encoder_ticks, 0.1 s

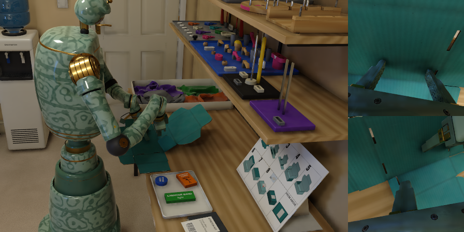R joints 27 29 -40 118 80 -108 84, 395 -98 839, 12 36 -92, -7 93 36, 0. L joints 27 21 -70 112 39 -107 100, 356 48 758, 40 -4 -91, 11 99 0, 80. Torso joints 332. Base. Camera 116 -1636 1689, 20 88 -43, 98 -20 4
2350,2378,1593,3387,2953,814,3001,0,2358,2293,1250,3327,2487,825,3189,80,332,0,0,2048

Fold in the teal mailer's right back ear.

2312,2453,1627,3493,2996,820,2936,0,2378,2276,1279,3290,2600,796,3149,80,331,0,0,2048
